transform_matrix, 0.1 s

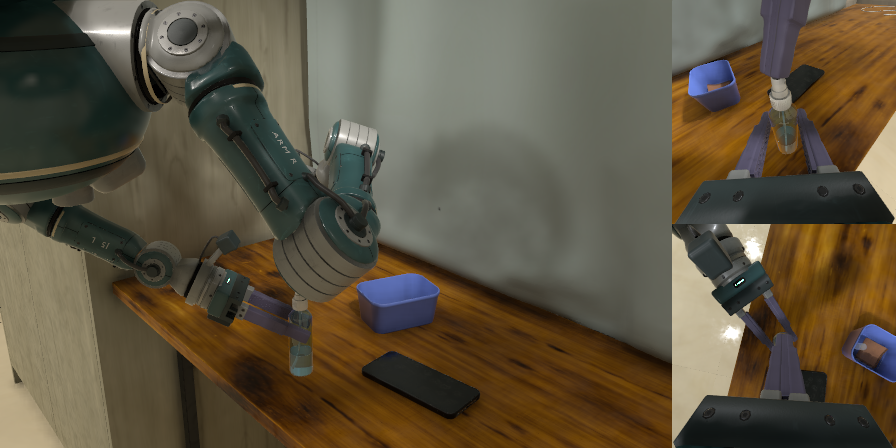R 200 -271 156, 26 34 -90, 81 -59 0, 0. L 201 -272 74, 8 -89 -44, -100 -9 0, 35. Camera -649 -414 546, 94 10 -34, 10 -99 0
right matrix: 0.534 0.805 0.258 0.200 0.728 -0.593 0.344 -0.271 0.430 0.004 -0.903 0.156; gripper: 0.000
left matrix: 0.042 -0.996 0.078 0.201 -0.441 -0.089 -0.893 -0.272 0.897 0.003 -0.443 0.074; gripper: 0.035

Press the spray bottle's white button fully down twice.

right matrix: 0.539 0.804 0.252 0.200 0.729 -0.595 0.339 -0.270 0.422 0.001 -0.907 0.160
left matrix: 0.036 -0.996 0.079 0.200 -0.436 -0.087 -0.896 -0.272 0.899 -0.002 -0.437 0.075; gripper: 0.025
